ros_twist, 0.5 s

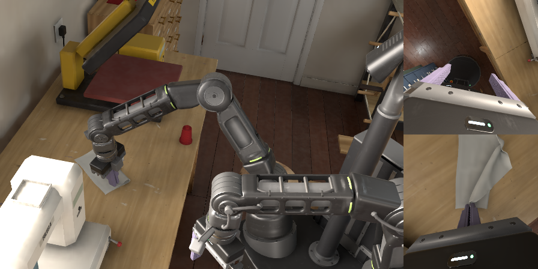R 352 -573 33, -20 -9 -98, -90 -38 22, 2. L 389 -42 223, 0 0 -100, 0 -100 0, 110. Camera 857 376 1126, -52 -58 -63, -80 59 11

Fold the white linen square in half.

right_twist: {linear: {x: -0.047, y: -0.004, z: 0.068}, angular: {x: -0.04, y: 0.02, z: -0.58}}
right_gripper: {position: 0.000}
left_twist: {linear: {x: 0.000, y: 0.000, z: 0.000}, angular: {x: 0.00, y: 0.00, z: 0.00}}
left_gripper: {position: 0.110}
